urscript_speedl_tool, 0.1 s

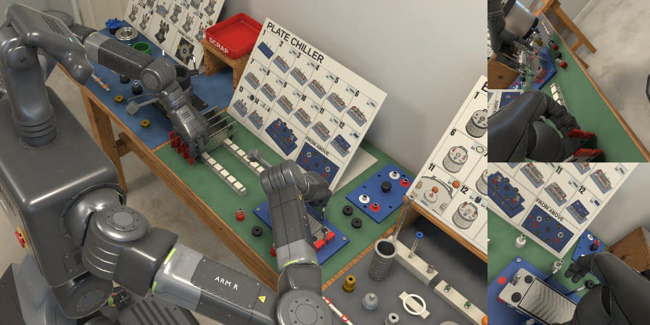R 142 1014 773, -2 100 3, 75 -1 67, 68, tips 15 5 124, 24 88 125, 7 88 126, -10 42 57, -22 41 52. L -133 1049 982, 11 99 9, -65 0 76, 2, tips 15 -37 125, 24 -53 126, 6 -54 125, -10 -40 66, -22 -39 60. Base. Camera 1103, 0 75 67, 100 0 0

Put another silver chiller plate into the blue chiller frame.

speedl(in_tool([0.049, 0.008, -0.067, 0.09, 0.62, -0.15]), a=5) # right
rq_move(49) # right
set_thumb([0.000, 0.000, 0.000]) # right
set_index([0.000, 0.000, 0.000]) # right
set_middle([0.000, 0.000, 0.000]) # right
set_ring([0.000, 0.003, 0.012]) # right
set_little([0.004, -0.006, 0.018]) # right
speedl(in_tool([-0.004, 0.002, -0.006, 0.00, 0.00, 0.00]), a=5) # left
rq_move(254) # left
set_thumb([0.005, -0.055, -0.020]) # left
set_index([-0.004, 0.021, -0.007]) # left
set_middle([0.000, 0.026, -0.009]) # left
set_ring([0.000, 0.000, -0.015]) # left
set_little([0.004, 0.001, -0.010]) # left
set_base([0.000, 0.000, 0.00])
